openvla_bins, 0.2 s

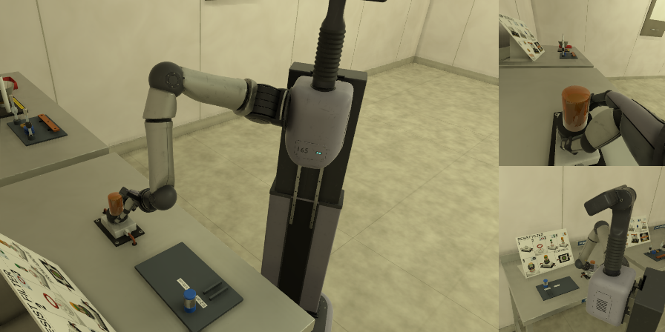R -376 133 1120, -73 63 24, -18 -52 83, 53, tips 11 5 105, 20 70 105, 5 70 105, -9 37 46. Base. Camera 776, 7 -85 -52

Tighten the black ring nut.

129 129 127 123 189 165 121 128 128 128 128 128 128 128 128 128 128 128 128 128 128 128
